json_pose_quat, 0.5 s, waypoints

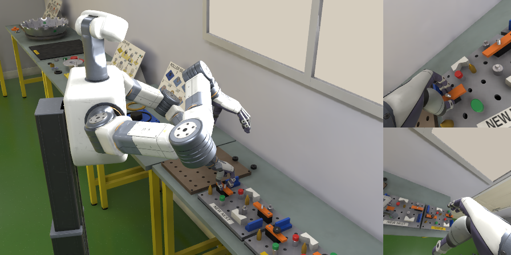R 460 -150 454, 0 0 -100, 100 0 0, 96, tips 15 -12 123, 21 106 124, 4 106 125, -13 107 122, -28 104 102. L 522 113 47, 2 0 -100, -94 -35 -1, 18, tips 15 -29 124, 24 -62 125, 6 -62 125, -10 -43 56, -22 -42 51. Base. Camera 133 -1459 1126, 14 88 -44, 99 -16 -1
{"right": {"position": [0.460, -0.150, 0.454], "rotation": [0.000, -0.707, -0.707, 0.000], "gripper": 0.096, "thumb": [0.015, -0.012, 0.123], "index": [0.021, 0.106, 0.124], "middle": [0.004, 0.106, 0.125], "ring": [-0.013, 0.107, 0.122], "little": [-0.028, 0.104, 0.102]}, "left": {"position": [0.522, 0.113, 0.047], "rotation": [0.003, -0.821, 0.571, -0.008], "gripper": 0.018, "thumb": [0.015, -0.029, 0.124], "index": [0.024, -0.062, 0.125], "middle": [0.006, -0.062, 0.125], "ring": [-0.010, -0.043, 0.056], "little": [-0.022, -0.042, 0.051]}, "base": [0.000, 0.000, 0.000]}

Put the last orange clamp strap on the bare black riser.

{"left": {"position": [0.522, 0.113, 0.046], "rotation": [0.003, -0.819, 0.574, -0.008], "gripper": 0.032, "thumb": [0.015, -0.024, 0.124], "index": [0.024, -0.071, 0.125], "middle": [0.006, -0.070, 0.125], "ring": [-0.010, -0.041, 0.062], "little": [-0.022, -0.041, 0.055]}}
